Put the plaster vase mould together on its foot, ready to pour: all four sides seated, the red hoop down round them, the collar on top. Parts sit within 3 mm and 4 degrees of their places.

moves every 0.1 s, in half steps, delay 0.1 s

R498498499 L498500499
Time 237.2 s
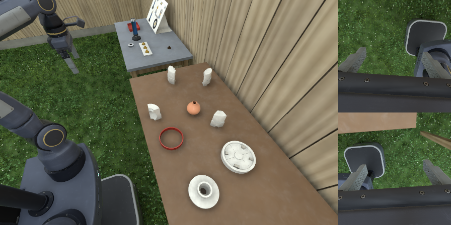C550 R500605203500600500532500405110e422548204 L401592392500600500532500405110e355545330

R498500499
hold
Re500488500 Le499488497
Re500478500 Le499478497
Re500474500 Le499474497
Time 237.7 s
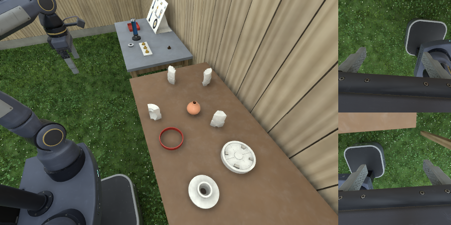C550 R500605203500600500532500405110e422546204 L401592392500600500532500405110e354543330

Re500474500 L498502499e499474497
Re500468500 Le499468497
R498500499e503464499 Le501464498
Re503462499 Le501460498
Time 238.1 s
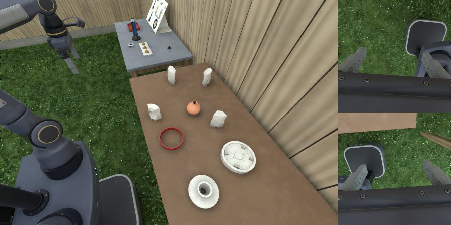C550 R500605203500600500532500405110e422539203 L401592392500600500532500405110e354536329

Re504460499 Le501458498
Re506458500 Le502458501
Re508458501 Le501458503
Re508460501 Le501458503
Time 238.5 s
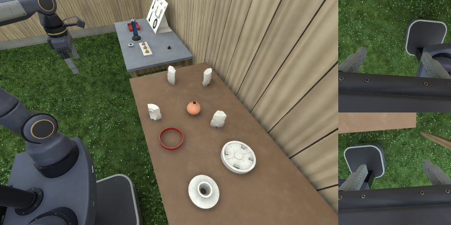C550 R500605203500600500532500405110e424531203 L401592392500600500532500405110e354527329

Re509462499 Le503458503
Re511462500 Le502458505
Re510462502 Le504458506
Re510464502 Le504460506
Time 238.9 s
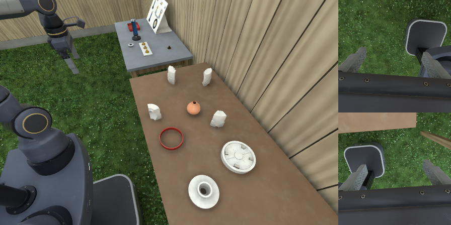C550 R500605203500600500532500405110e426522204 L401592392500600500532500405110e355518330

Re511470500 Le504466506
R498498499e509474499 Le502472507
Re506480500 L497498501e502478505
Re504484499 Le503482503
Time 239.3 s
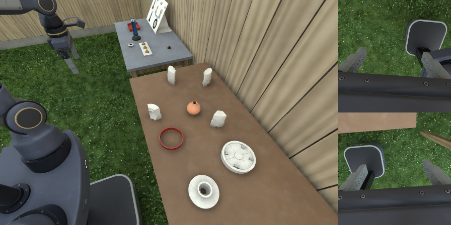C550 R500605203500600500532500405110e428516203 L401592392500600500532500405110e356512331

hold
hold
hold
hold
hold
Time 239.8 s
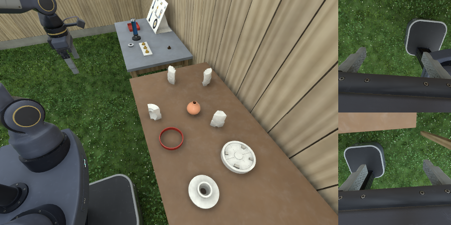C550 R500605203500600500532500405110e428515203 L401592392500600500532500405110e356511332

L508502496500502500500
L519506494500506500494
L533512491500510500500
L545518487500514500488
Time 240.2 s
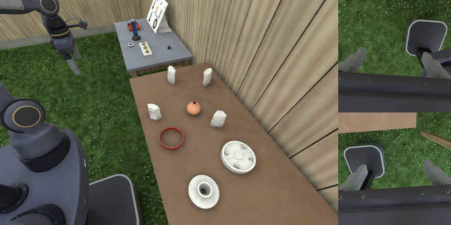C550 R500605203500600500532500405110e428515203 L405594391500600500528500404104e357511334

L559526485500516500500
L568530482501518498494
L574532482501522498500
L576530483500522500494
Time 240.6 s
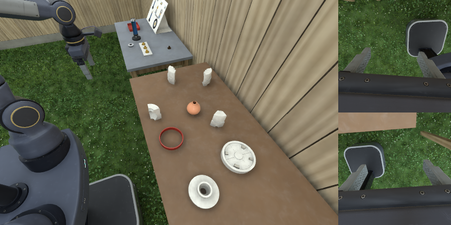C550 R500605203500600500532500405110e428515203 L419600387500600500515500401092e361512344

L574530484500520500500
L576530485501522498494
L574530484499522497500
L574532484499520497494
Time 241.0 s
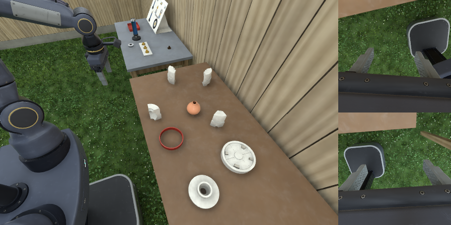C550 R500605203500600500532500405110e428515203 L436607384500600500499500400080e370515358

L569532485501520498500
L570530483500522500494
L573532480500522500500
R498498499 L573532481501520498494
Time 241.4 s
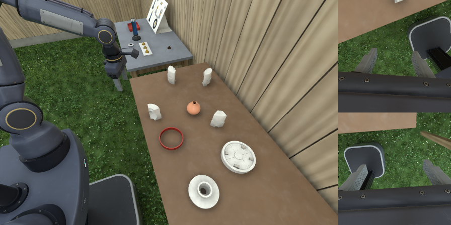C550 R500605203500600500532500405110e428515203 L452614380499600500483500401068e383521369

L570532483501520498500
L570532483501520498494
L572532483501522498500
L570530483501520498496
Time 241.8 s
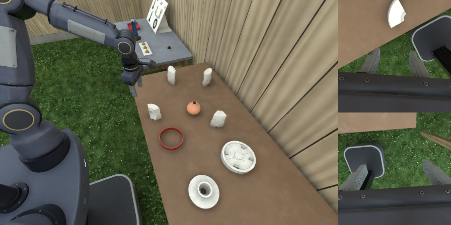C550 R500605203500600500532500405110e428515203 L468621376500600500468500405056e397528375

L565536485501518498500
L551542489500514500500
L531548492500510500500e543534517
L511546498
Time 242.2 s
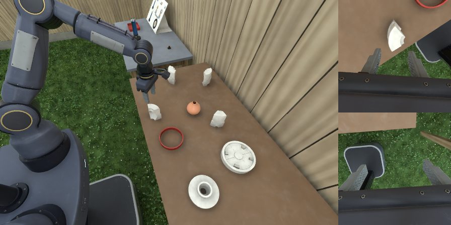C550 R500605203500600500532500405110e428515203 L479630374500600500458500409052e410536379

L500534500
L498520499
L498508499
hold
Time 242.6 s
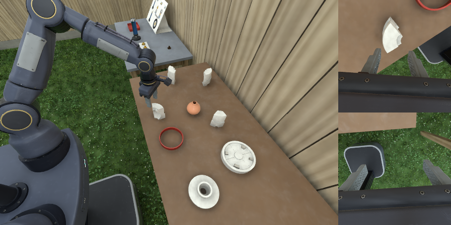C550 R500605203500600500532500405110e428515203 L480636374500600500458500409052e412538380

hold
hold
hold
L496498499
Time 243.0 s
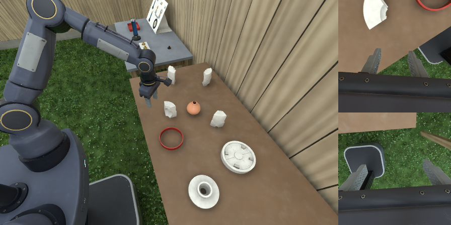C550 R500605203500600500532500405110e428515203 L480636374500600500458500409052e412538380

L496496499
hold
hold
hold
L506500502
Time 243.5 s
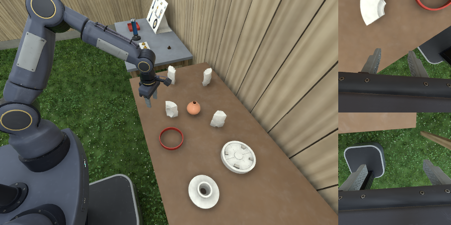C550 R500605203500600500532500405110e428515203 L479636373500600500458500409052e411538380

L518502504500502500500
L532504505500504500500
L545508505500506500500
L559510506501508498500
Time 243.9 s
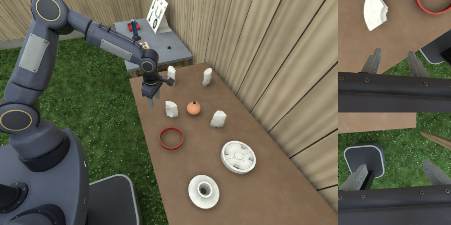C550 R500605203500600500532500405110e428515203 L485637374500600500456500410052e417542380

L569512510501508498500
L560510511500508500500
L546506508500506500500
L531502507
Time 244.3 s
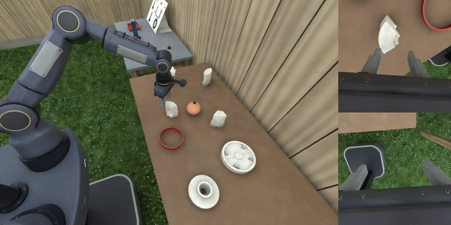C550 R500605203500600500532500405110e428515203 L498639376500600500451500413052e427551379

L518500504501502498500
hold
L500498500
hold
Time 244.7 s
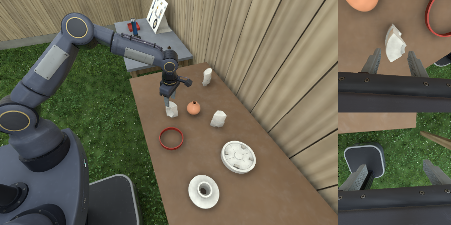C550 R500605203500600500532500405110e428515203 L502639377500600500449500414052e428552378

hold
L500502500
L500506500500500500496
L501514498
L503520499500502500493
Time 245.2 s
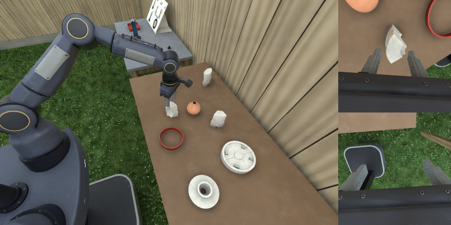C550 R500605203500600500532500405110e428515203 L502641377500600500449500414052e429553378

L503522499
L503518499
L501512498
L500506500
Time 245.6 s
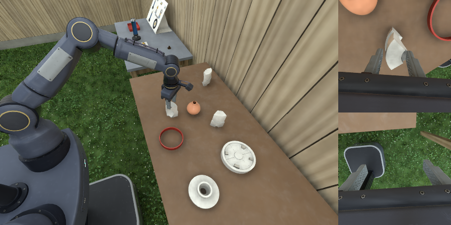C550 R500605203500600500532500405110e428515203 L503645377500600500449500414045e431556378

L498502499
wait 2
L497504501500500500494
hold
L497506501
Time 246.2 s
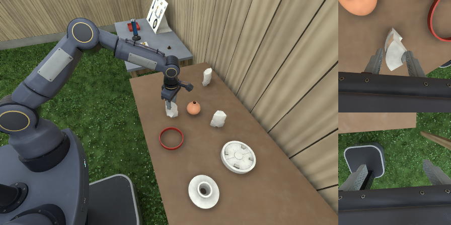C550 R500605203500600500532500405110e428515203 L503645377500600500449500414044e431556378

hold
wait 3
L497502503
R497498501 L497498503
hold
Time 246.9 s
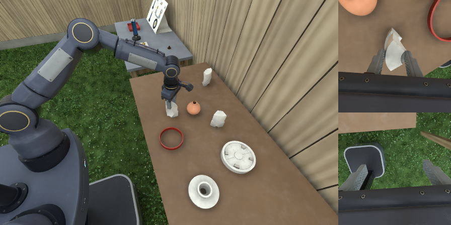C550 R500605203500600500532500405110e428515203 L503645377500600500449500414039e431556378

hold
hold
L497498501501500498493
hold
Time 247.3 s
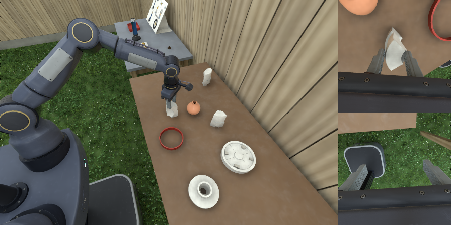C550 R500605203500600500532500405110e428515203 L503645377500600500449500414039e431556378

hold
L498498499
L498498499500500500493
hold
hold
L498498499500500500504
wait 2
